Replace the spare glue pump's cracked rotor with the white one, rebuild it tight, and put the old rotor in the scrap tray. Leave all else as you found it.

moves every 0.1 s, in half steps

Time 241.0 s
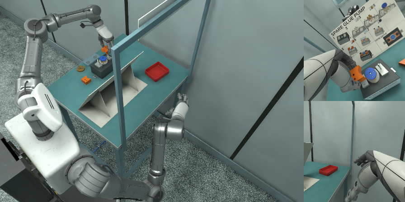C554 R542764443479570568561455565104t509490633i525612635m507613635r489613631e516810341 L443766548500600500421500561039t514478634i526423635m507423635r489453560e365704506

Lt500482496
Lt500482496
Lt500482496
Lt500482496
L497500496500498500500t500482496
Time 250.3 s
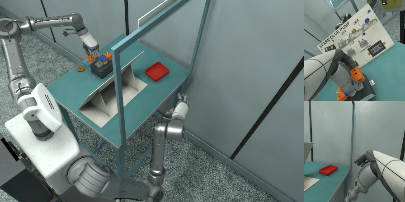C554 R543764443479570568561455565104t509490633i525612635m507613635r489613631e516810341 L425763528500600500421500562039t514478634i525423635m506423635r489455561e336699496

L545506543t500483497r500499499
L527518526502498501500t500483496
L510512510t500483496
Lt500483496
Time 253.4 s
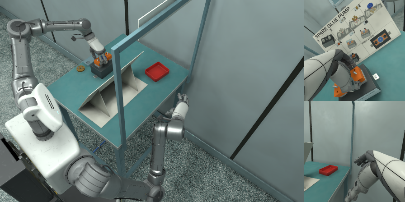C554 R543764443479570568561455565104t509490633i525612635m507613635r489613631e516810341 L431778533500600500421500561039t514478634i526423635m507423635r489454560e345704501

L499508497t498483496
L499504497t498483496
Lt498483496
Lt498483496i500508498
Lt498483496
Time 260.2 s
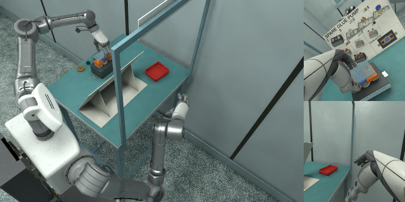C554 R543764443479570568561455565104t509490633i525612635m507613635r489613631e516810341 L437769541500600500421500561049t513482634i526418635m507417635r489453560e353704504

Lt501479496
Lt501479496
L500498496t501479496
Lt501479496
Lt501479496
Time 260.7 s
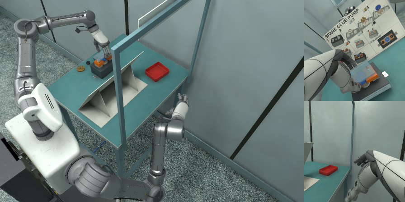C554 R543764443479570568561455565104t509490633i525612635m507613635r489613631e516810341 L437769541500600500421500561049t513482634i526418635m507417635r489453560e353704504

Lt501479496
L499498497t501479496
L499500497t501479496
L500504496t501479496
L500508496t501479496
L499508497t501479496
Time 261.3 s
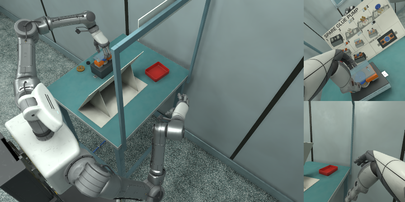C554 R543764443479570568561455565104t509490633i525612635m507613635r489613631e516810341 L437771541500600500421500561049t513482634i526418635m507417635r489453560e353705504

L499508497t501479496
L500508496t501479496
L502508496t501479496
L499508497t501479496
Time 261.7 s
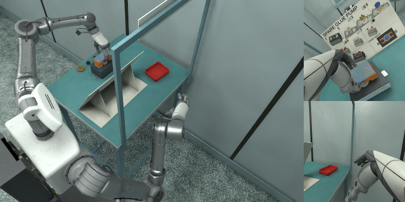C554 R543764443479570568561455565104t509490633i525612635m507613635r489613631e516810341 L437773540500600500421500561049t513482634i526418635m507417635r489453560e353706504

L499510497t501479496
L499510497t501479496
L499508497t501479496
L499504497t501479496
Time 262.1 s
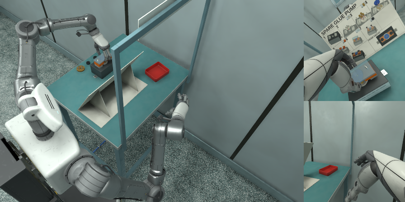C554 R543764443479570568561455565104t509490633i525612635m507613635r489613631e516810341 L437776541500600500421500561049t513482634i526418636m507417635r489453560e354707505

Lt501479496
Lt501479496
Lt501479496m500510498
Lt501479496
Lt501479496
Lt500480496
L499498497t500490499i499505499m500505499
Lt500501500i499500500m500501500
Li500499500m500499500
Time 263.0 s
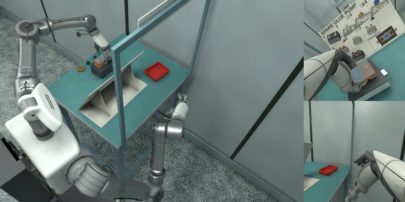C554 R543764443479570568561455565104t509490633i525612635m507613635r489613631e516810341 L437776541500600500421500561051t513484634i525417636m508417636r489453560e353707505

hold
Lt500500499i500499500m500499500
Lt500501500i500498500m500498500
Lt499505500i500494500m500494500r500501501
L502496496t499507500i500492500m500492500r500502505
L502482496t499505500i500494500r500503507
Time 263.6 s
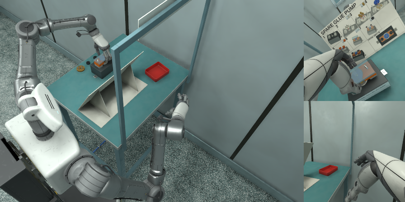C554 R543764443479570568561455565104t509490633i525612635m507613635r489613631e516810341 L437776541500600500421500561063t512489634i526410636m508410636r489454562e354707505

L499460497500498500500t500502500m499498500r500502507
L489452508500480500500r500501506e487478491
L479458522500452500500e466474483
L470474534500432500500e451478478
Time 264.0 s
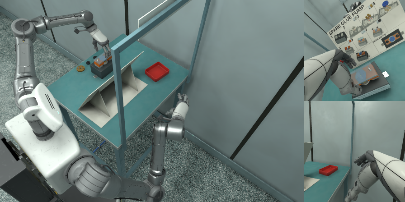C554 R543764443479570568561455565104t509490633i525612635m507613635r489613631e516810341 L435768543500600500412500547067t512491634i526408636m507408636r489456570e349703502

L468492537500424500500r500500501e447484476
L467504539501422498500e449488477
L467506539503420499500
L467506539503420499500
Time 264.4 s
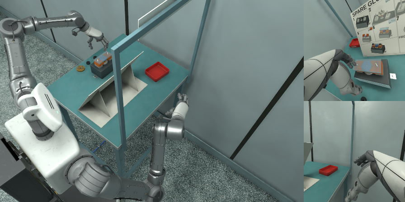C554 R543764443479570568561455565104t509490633i525612635m507613635r489613631e516810341 L428768552499600499400499491067t512491634i526408636m507408636r489456571e338700497

L468506537503422499500
L470510538503422499500
L470514538503420499500
L472532535503426499500
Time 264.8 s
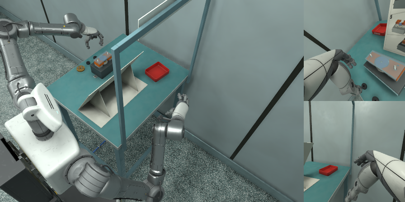C554 R543764443479570568561455565104t509490633i525612635m507613635r489613631e516810341 L421770561500600499422499438067t512491634i526408636m507408636r489456571e332699494

L475558529503436499500e514512512
L482578520502458501500
L493588508502482501500
L498568499
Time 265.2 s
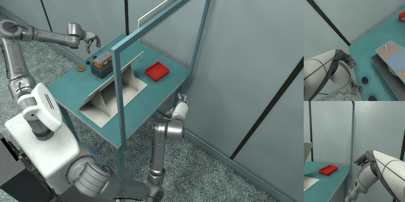C554 R543764443479570568561455565104t509490633i525612635m507613635r489613631e516810341 L418785566500600499445499416067t512491634i526408636m507408636r489456571e335703497

L497532496
hold
hold
hold
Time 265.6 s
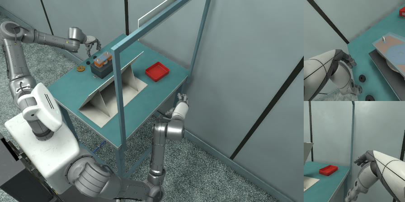C554 R543764443479570568561455565104t509490633i525612635m507613635r489613631e516810341 L417790566500600500445500416067t512491634i526408636m507408636r489456571e335705498

L501498498
hold
hold
Lt500499500
Lt501496500i500503500m500504499
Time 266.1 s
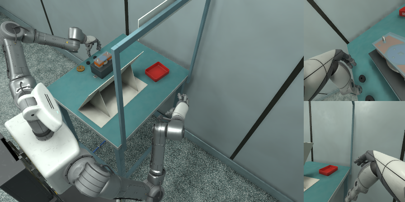C554 R543764443479570568561455565104t509490633i525612635m507613635r489613631e516810341 L417790566500600500445500416066t512490634i526408636m507408636r489456571e335705498

Lt501492500i500507500m500508499
Lt502490500i500510500m500510500
Lt502489500i500510500m500511500
Lt501496500i500505500m500505500
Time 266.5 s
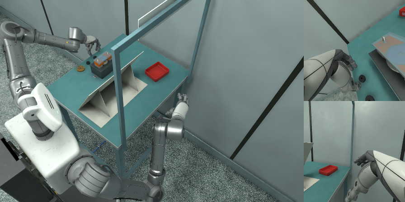C554 R543764443479570568561455565104t509490633i525612635m507613635r489613631e516810341 L417790566500600500445500416046t514480634i526418636m507419635r489456571e335705498

Lt500498500i500505500m500504500
Lt500498500
Lt500501500i500501500m501500500
Lt500495499i500503499m500503499r500500499
Lt500499500i500501500m500501500r500500501
